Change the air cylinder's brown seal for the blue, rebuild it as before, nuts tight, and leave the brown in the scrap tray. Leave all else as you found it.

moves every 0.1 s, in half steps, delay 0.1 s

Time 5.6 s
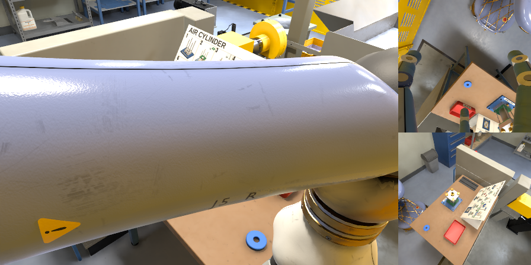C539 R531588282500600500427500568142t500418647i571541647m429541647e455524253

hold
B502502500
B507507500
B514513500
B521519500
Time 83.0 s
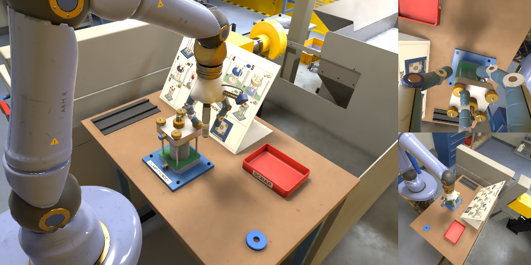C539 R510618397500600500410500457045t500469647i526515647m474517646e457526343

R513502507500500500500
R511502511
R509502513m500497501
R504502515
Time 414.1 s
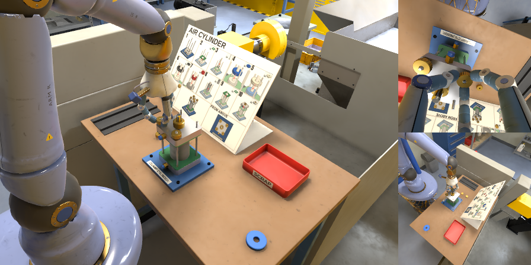C539 R478621406500600500436500577021t500482646i516510646m484509646e446523340

R502500500500456500500
Rt500513494i484489491m517491491
hold
hold
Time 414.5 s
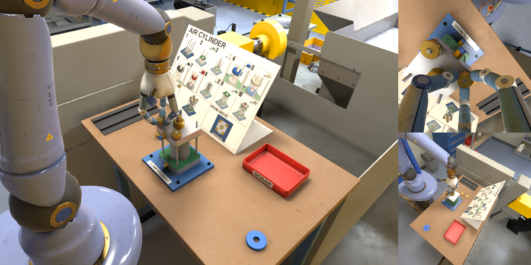C539 R478621406500600500417500556021t500482646i516510646m484509646e446523340

Rt500509496i489493494m511493494
Rt500502499i497498499m503498499
Rt500499500i500501500m499500500
Rt500498500i501501500m499500500
R500500500t500498500i501501500m498501500
Rt500498500i502501500m498501500
Rt500497500i503501500m497502500
hold
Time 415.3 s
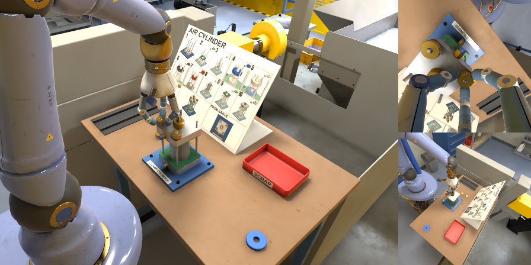C539 R478621406500600500417500556027t500479646i519512646m481511646e446523340

Rt500497500i502501500m497501500
Ri502501500
R500500500500512500500
R500498500500546500500t500499500
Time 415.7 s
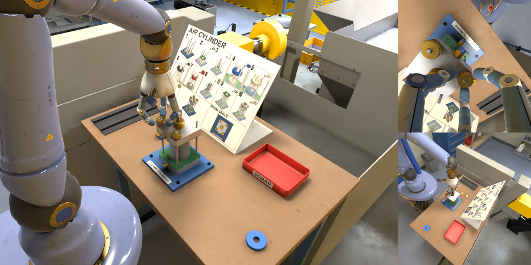C539 R478621406500600500419500559034t500475646i522513646m478512646e446523340

R498498498500576500500
R498500498500592500500
R500500500500594500500
R500500500500592500500
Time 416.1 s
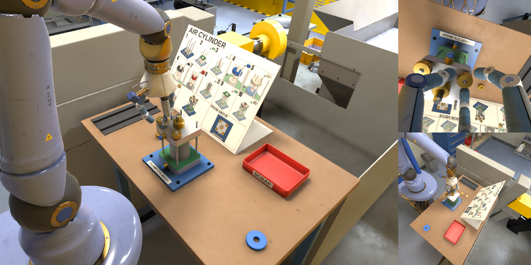C539 R478621406500600500471500596035t500475646i522513647m478512646e446523340

R500500500500578500500
R500500500500542500500
R500500500500512500500
hold
